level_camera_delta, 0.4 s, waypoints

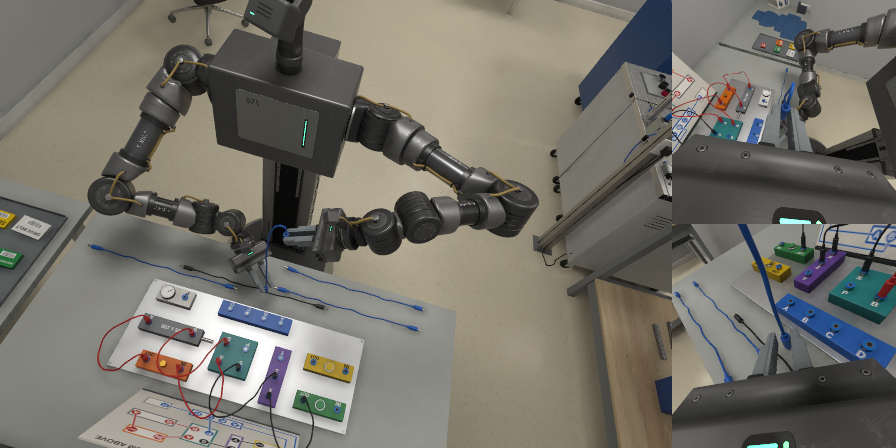R -31 1092 479, 54 50 -68, -78 0 -62, 19. L 22 773 460, -85 50 16, 19 0 98, 12. Base. Camera 1986, 13 83 54, 99 -16 0

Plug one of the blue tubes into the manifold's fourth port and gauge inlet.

R494498500500501500481 L497506500500499500488 B500500500
